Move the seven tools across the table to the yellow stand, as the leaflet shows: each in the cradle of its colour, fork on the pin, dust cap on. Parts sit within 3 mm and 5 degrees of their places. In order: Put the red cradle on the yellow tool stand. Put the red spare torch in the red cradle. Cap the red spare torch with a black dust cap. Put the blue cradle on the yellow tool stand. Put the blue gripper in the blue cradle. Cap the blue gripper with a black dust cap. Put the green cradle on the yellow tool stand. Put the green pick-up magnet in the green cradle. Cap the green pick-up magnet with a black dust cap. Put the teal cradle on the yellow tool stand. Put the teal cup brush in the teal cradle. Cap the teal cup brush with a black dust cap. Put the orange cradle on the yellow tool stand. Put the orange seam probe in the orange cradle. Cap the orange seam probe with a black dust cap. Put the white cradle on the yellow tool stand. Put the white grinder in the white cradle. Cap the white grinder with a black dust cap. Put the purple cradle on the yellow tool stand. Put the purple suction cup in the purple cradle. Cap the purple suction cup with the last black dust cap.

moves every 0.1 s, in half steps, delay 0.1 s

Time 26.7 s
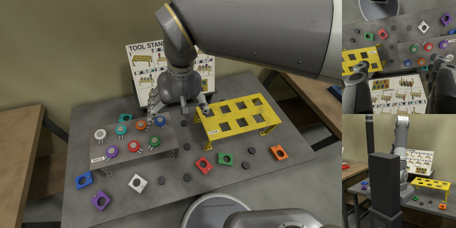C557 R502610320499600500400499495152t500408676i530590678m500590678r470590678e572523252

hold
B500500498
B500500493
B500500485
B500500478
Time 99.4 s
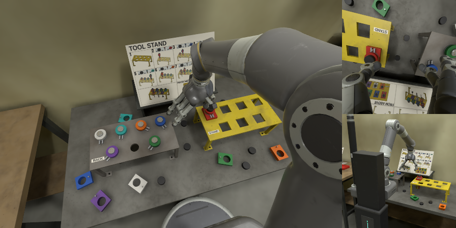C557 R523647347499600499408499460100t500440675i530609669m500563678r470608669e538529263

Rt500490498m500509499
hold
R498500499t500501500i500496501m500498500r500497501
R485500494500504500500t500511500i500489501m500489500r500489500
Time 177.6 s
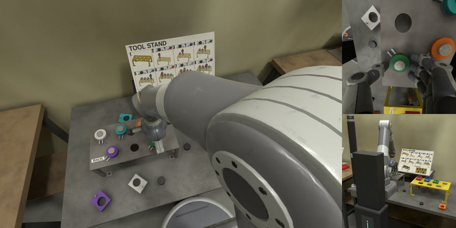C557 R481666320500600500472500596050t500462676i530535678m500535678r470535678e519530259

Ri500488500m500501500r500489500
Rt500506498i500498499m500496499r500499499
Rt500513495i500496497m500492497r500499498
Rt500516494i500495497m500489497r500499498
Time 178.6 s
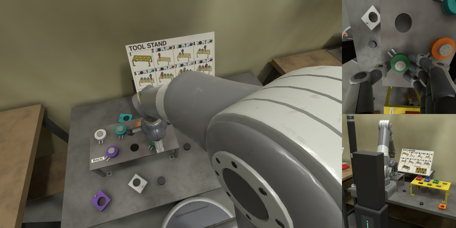C557 R481667320500600500472500596043t500468675i530530678m500535678r470523676e519530258

R500492500t500520493i500488497m500483496r500497499
R500486500t500520494
R500478500r500497499
R502472501
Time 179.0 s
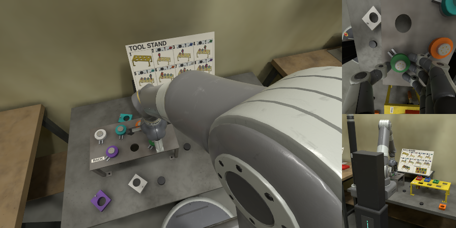C557 R481665320500600500472500596042t500469675i530530678m500535678r470520675e520530258

R502460501
R501452498
R501446498
R500440500
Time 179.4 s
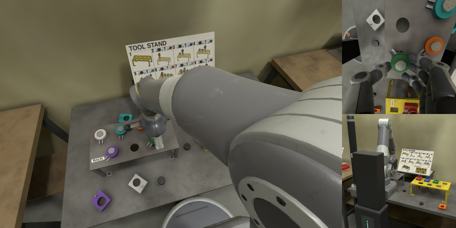C557 R481656320500600500472499596042t500469675i530530678m500535678r470519675e522527254

R499432502
R499428502
R499424502
R500428500
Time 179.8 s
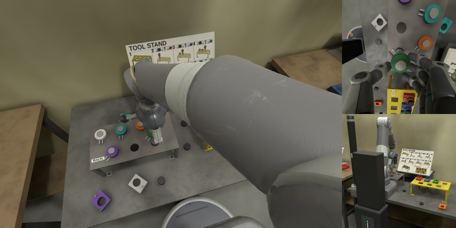C557 R481641320499600501472499596042t500469675i530530678m500535678r470519675e526524247

R498438499
R511446505
R534446517
R559456530500494500500
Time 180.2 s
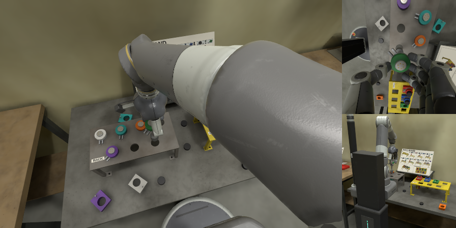C557 R482627321500600500472499596042t500469675i530530678m500535678r470519675e530522242

R576478537500486500500
R584494543499480502500
R587496546499478502500
R591496546500476500500
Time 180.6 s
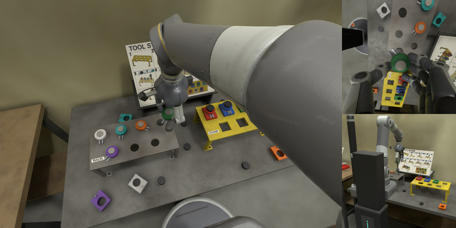C557 R500623330498600500461499592042t500470675i530530678m500535678r470519675e534522242

R593498542501476498500
R592500540501478498500
R593500542500478500500
R592500544500478500500
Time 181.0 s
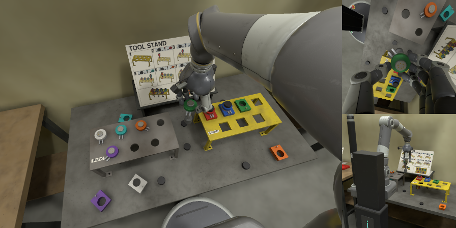C557 R520623339499600500445499583042t500470675i530530678m500535678r470519675e536523246

R591500546502478501500
R591498546502478501500
R591498546500478500500
R589498547500476500500
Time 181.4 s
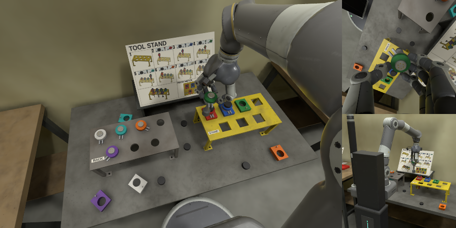C557 R538623348498600500433499574042t500470675i530530678m500535678r470519675e540525254

R588500544503476499500
R590498543503478499500
R592496544502478501500
R591498546502478501500
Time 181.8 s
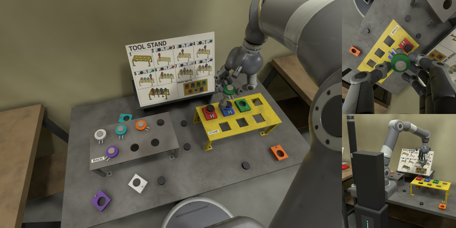C557 R561623360498600500419498558042t500470675i530530678m500535678r470519675e545530264

R590498543500478500500
R588496542501482498500e531536550
R589498545503490499500
R579508539502496501500
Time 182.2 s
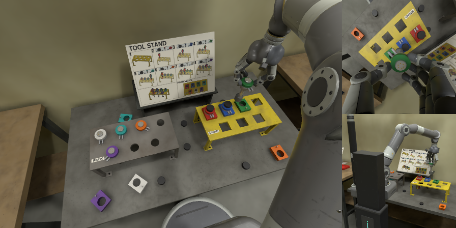C557 R582623370498600500411498546042t500470675i530530678m500535678r470519675e553537276

R563524530
R540534519
R515534506501500498500
R500522500
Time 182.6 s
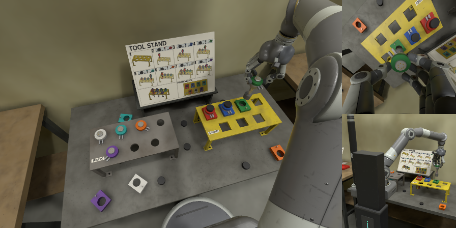C557 R594629376497600500411497545042t500470675i530530678m500535678r470519675e560546285

R496508498
hold
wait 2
Rt500518494m500481495
hold
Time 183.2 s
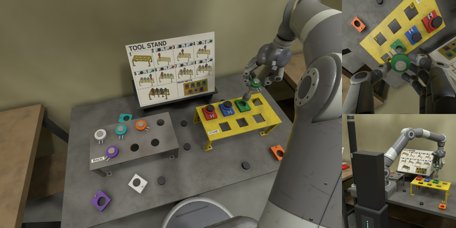C557 R594632376498600500411498545042t500470675i530530678m500535678r470519675e560546285

hold
R499502497
R499506497
R500512496501502503500
R500514496
R499516497
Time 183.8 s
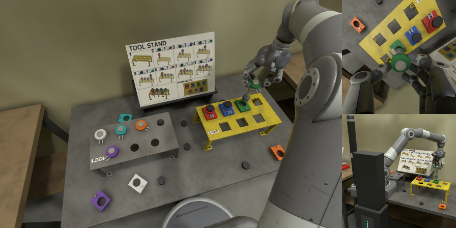C557 R594633376497600500411497545042t500470675i530530678m500535678r470519675e560546285

R498516499
R500514500
R501512498
R501508498
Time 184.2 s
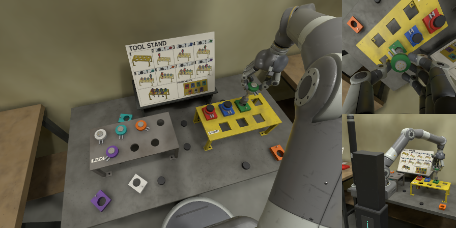C557 R593637375496600500411497545042t500470675i530530678m500535678r470519675e560546285

R500504500
hold
hold
R498498499
